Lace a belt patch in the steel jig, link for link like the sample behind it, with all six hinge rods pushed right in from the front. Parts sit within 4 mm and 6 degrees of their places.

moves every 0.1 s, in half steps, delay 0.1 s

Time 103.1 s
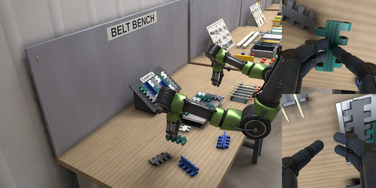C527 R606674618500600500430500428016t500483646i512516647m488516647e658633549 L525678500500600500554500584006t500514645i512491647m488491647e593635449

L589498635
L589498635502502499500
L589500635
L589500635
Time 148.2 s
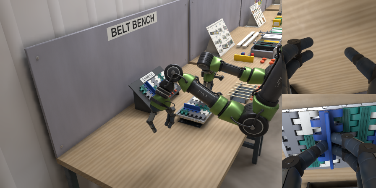C527 R584675587500600499443499418000t500492645i512510647m488510647e653634541 L508654480500600501413500451050t500534646i512467647m488467647e593635452

hold
hold
hold
hold
hold
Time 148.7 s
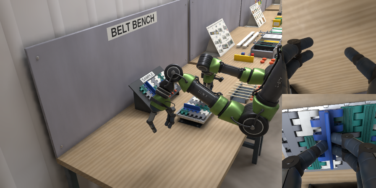C527 R584677588500600500442500418000t500492645i512510646m488509646e653634541 L508654480500600501413500451050t500534646i512467647m488467647e593635452

hold
R501498496
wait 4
R504502501498502501500
R505506503
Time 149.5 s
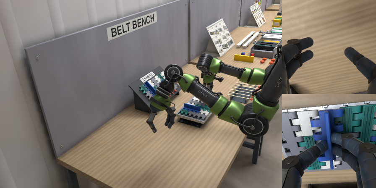C527 R584677588500600500442500418000t500492645i512510646m488509646e653634541 L508654480500600501413500451050t500534646i512467647m488467647e593635452

R505512503
R504516501t500514494
R502516501
R502516501
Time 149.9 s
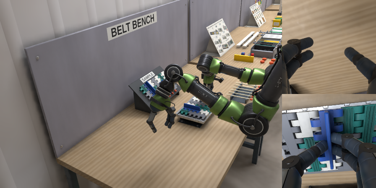C527 R585679588499600499441499419000t500492645i512509646m488509646e654634541 L508654480500600501413500451050t500534646i512467647m488467647e593635452

R502516501
R502516501
R502514501
R502510501t500511495i500490495m500490495
